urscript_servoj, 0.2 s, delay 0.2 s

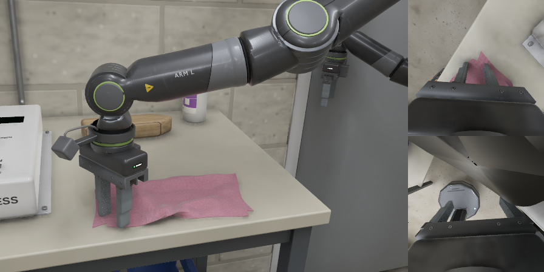R joints -8 -2 122 -3 -114 -3, 325 -234 855, 0 0 -100, 0 -100 0, 110. L joints 34 46 28 40 -75 44, 501 634 834, 0 0 -100, 98 -22 0, 36. Torso joints 811. Camera 129 1099 1207, 40 -84 -37, -89 -44 6
servoj([-0.1391, -0.0430, 2.1325, -0.0450, -1.9968, -0.0586]) # right
rq_move(0) # right
servoj([0.5940, 0.7952, 0.4804, 0.7058, -1.3167, 0.7636]) # left
rq_move(171) # left
set_torso([0.811])

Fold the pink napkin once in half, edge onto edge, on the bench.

servoj([-0.1372, -0.0434, 2.1315, -0.0459, -1.9981, -0.0584]) # right
servoj([0.5906, 0.7901, 0.4803, 0.7009, -1.3118, 0.7700]) # left
rq_move(139) # left
